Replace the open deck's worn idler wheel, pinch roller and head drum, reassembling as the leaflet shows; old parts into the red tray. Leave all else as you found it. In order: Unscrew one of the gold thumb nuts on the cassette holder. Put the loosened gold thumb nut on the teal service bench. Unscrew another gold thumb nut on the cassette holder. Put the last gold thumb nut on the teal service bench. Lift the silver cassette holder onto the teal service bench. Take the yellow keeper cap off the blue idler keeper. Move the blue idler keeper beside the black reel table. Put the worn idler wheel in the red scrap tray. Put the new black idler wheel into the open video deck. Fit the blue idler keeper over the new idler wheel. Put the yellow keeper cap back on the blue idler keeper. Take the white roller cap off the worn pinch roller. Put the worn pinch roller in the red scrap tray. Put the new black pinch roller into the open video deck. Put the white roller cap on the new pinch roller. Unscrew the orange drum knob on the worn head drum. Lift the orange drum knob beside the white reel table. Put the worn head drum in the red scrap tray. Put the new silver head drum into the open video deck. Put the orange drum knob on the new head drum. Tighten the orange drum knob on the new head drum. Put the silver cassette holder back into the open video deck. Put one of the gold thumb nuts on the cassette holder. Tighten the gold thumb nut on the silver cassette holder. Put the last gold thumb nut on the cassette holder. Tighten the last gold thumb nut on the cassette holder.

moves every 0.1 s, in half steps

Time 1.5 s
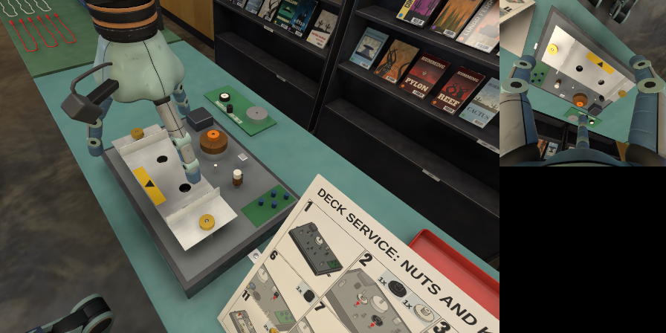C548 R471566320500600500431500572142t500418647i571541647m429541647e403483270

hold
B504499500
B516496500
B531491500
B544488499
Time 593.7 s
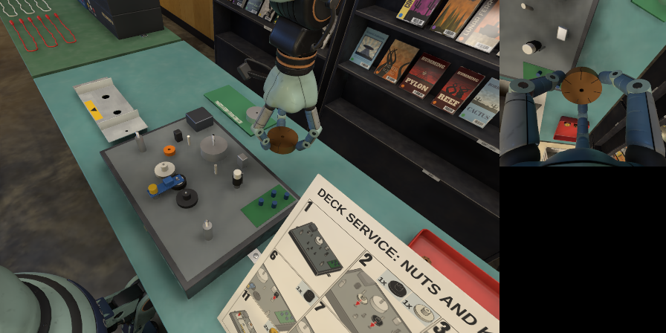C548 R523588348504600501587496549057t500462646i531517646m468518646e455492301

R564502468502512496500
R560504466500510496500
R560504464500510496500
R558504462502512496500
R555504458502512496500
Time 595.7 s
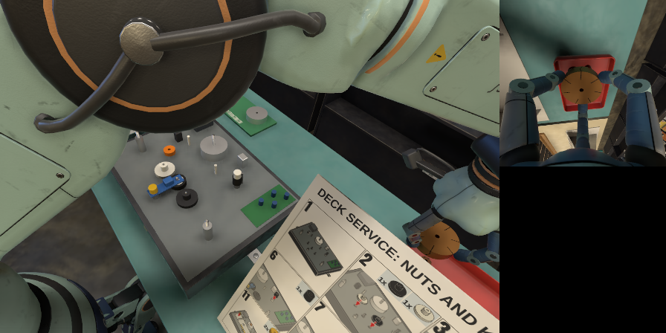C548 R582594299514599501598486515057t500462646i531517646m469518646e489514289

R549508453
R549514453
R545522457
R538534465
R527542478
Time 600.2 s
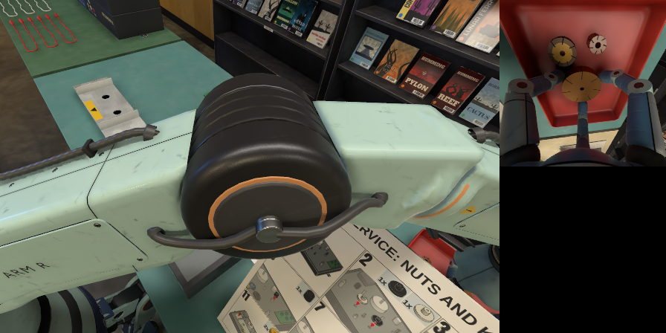C548 R597618286514599501598486515062t500460646i533519646m466519646e503535282

Rm499500500
Rt500496500i503502500m497501500
Rt500495500
Ri502501500
Rt500497500m499501500
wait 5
Rt500499501
hold
Rt500500501
hold
R502498500
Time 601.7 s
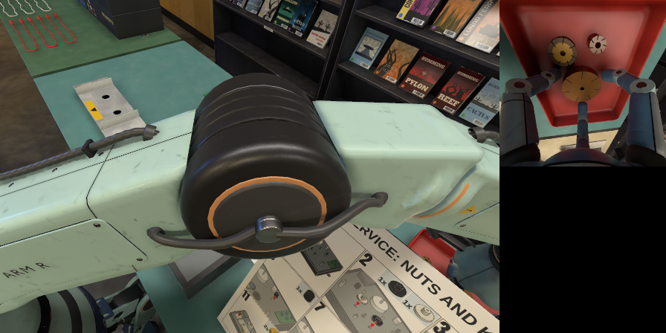C548 R597617286514599501598486515069t500455647i535520646m464521646e503535282

R502492500
R500482502t500501499i502501500
R498474502m499501500
R498472500t500501500
R500478498i502501500
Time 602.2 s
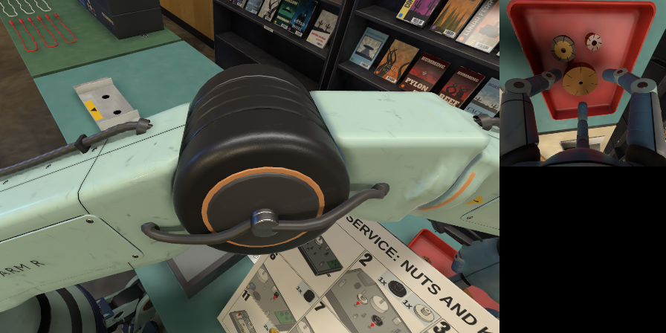C548 R596612286514599501598486515070t500456646i537521646m463521646e502533282

R502478500
R500468500m499501501
R498454502
R494442504
R481440519
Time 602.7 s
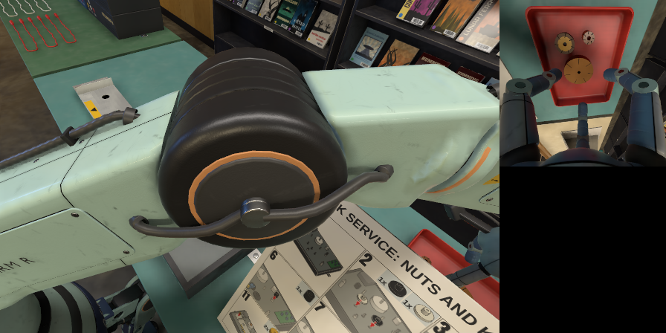C548 R596602286514599501598486515072t500456647i538522646m462522647e501530282

R463450539
R448462558t500499500
R440478564
R438488566
R438494568500498502500
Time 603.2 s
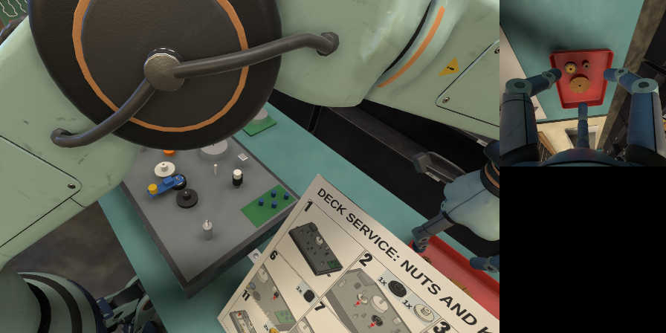C548 R583593301515599501598485515072t500455647i538522646m462522647e489514290

R438496568500494502500
R440496566498492504500
R440496564498492504500
R438498564500490504500
R438498564500490504500
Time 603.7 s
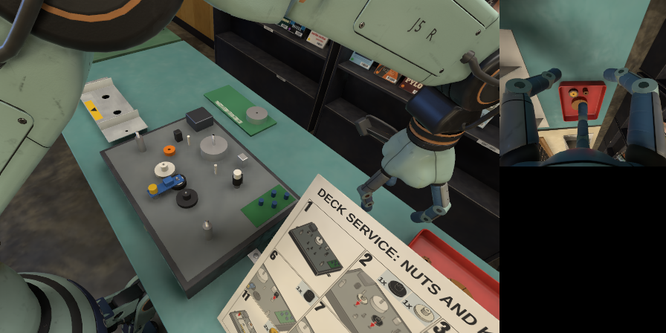C548 R566592319513599501597487522073t500455647i538522646m462522647e478505296

R438496568498488504500
R438496568498488504500i501501501m499500500
R438494566500488504500
R442494564500488504500
R442496568498486504500
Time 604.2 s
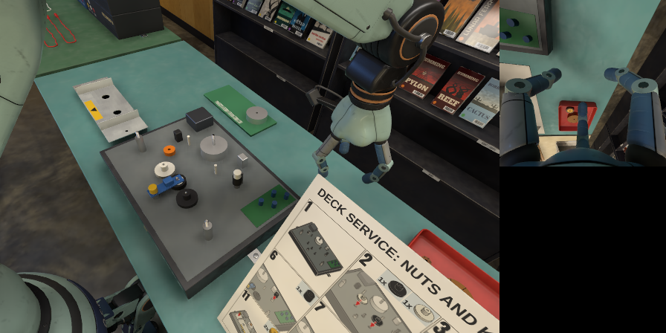C548 R549591337510599501594490533074t500455647i539523647m461522647e469500302

R445498572498486506500
R447500576500486506500
R451502579500486504500
R455502577498486504500
R455502579498486504500
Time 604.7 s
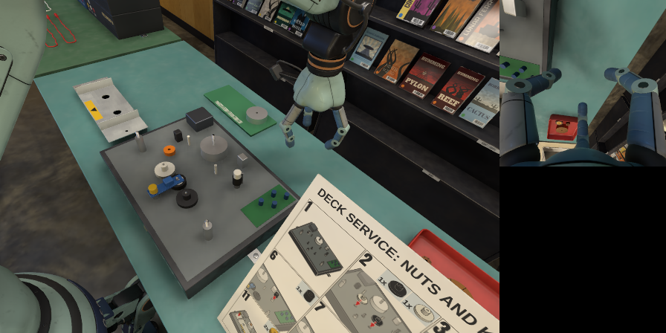C548 R535591358506600501589495546074t500455647i539523647m461522647e465501309

R457504581500488504500
R457506583500488504500t500499500
R460510585500488504500
R460514585500488504500
R459512579500488502500
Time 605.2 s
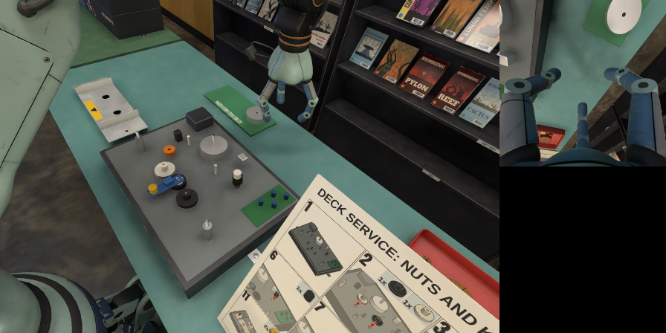C548 R524593381503600500583498556074t500455647i539523647m461522647e465507320

R459510579500490502500
R459508581500492502500
R463516579500492502500
R465526577500492502500
R472538560
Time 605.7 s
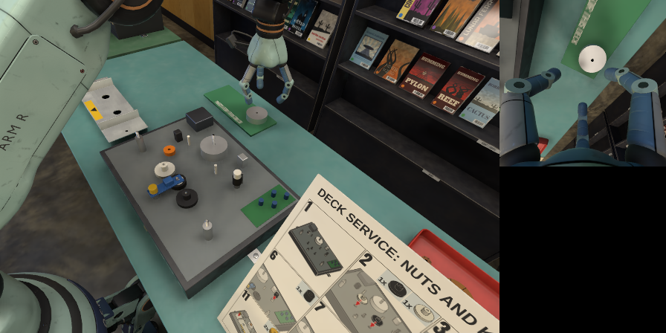C548 R513597402501600499578500562074t500455647i539523647m461522647e464518333

R482550537
R493552517
R498544506
R500534502i501500500m499501500
R502520500
